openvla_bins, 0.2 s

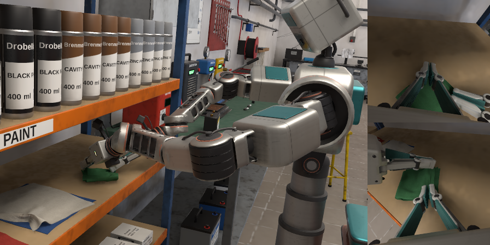R -240 149 1379, -81 54 -22, -40 -24 88, 4. L -326 138 1350, -64 36 68, 67 -16 72, 2. Camera 1424, 9 -97 -23

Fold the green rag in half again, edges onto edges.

127 127 129 128 128 128 20 128 128 128 128 128 128 9
